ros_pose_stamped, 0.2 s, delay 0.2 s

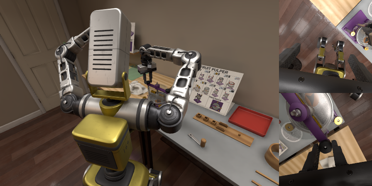R 450 -26 265, 0 0 -100, -64 76 0, 28. L 376 150 437, 0 0 -100, 0 -100 0, 110. Base. Camera -339 -269 704, 78 31 -54, 31 -95 -10
right_pose: {position: {x: 0.4495, y: -0.0257, z: 0.2654}, orientation: {x: -0.343, y: 0.939, z: -0.001, w: 0.001}}
right_gripper: {position: 0.0283}
left_pose: {position: {x: 0.3757, y: 0.1499, z: 0.4369}, orientation: {x: 1.000, y: 0.001, z: 0.000, w: 0.000}}
left_gripper: {position: 0.1100}
base: {forward: 0.0000, left: 0.0000, turn_left: 0.000}

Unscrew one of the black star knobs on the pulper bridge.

right_pose: {position: {x: 0.4485, y: -0.0263, z: 0.2650}, orientation: {x: -0.720, y: 0.694, z: 0.000, w: 0.002}}
right_gripper: {position: 0.0000}
left_pose: {position: {x: 0.3755, y: 0.1496, z: 0.4370}, orientation: {x: 1.000, y: 0.001, z: 0.000, w: 0.000}}
base: {forward: 0.0000, left: -0.0001, turn_left: 0.000}
